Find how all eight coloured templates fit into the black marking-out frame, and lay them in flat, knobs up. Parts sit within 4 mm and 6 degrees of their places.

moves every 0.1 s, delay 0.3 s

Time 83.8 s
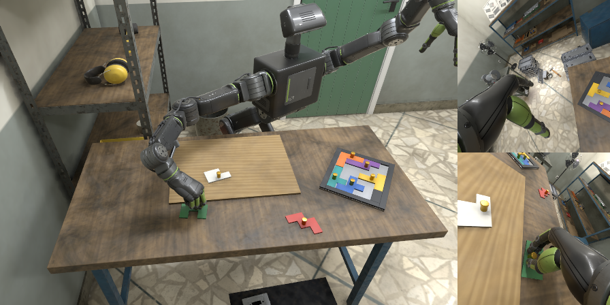C540 R465702426500600500596500471009t515534625i524558626m506560626r490540566l479539559e454661502 L662605495500600500446500584096t515512623i521394624m504394625r487393622l472396602e657611568

R501494501t501509496i499496498m500494497r500500497l501501497
R501487501t501510496m500494497r500500497l500500498
R500476501r500500497l500500498
R501470501t500509497r500500497l500500498
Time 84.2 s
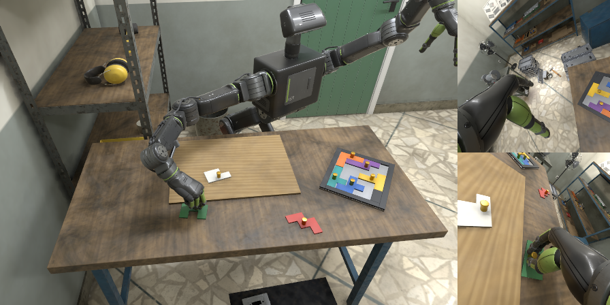C540 R465702426500600500596500471006t515537624i524555625m506559625r490540564l479539557e454661502 L662605495500600500446500584096t515512623i521394624m504394625r487393622l472396602e657611568

R501470501t500511497i499495499m500493497r500500497l500501498
R501478502t501513496i499494498l500501498
R501489502t501514495m500492496r500501498l500501498
hold
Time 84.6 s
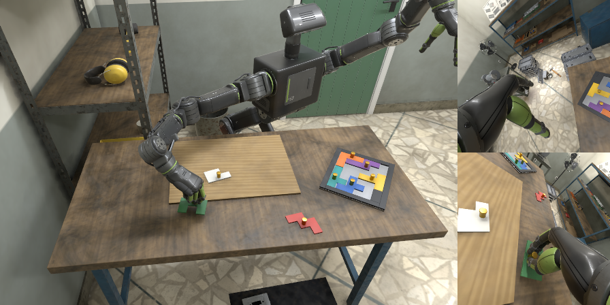C540 R465694426500600500596500471005t515537623i523555625m506559625r490540560l479540554e455660501 L662605495500600500446500584096t515512623i521394624m504394625r487393622l472396602e657611568

Rr500501498l500501499
Rm499491496r499501499l500501499
R504496502500501500500
R511491502500504500500
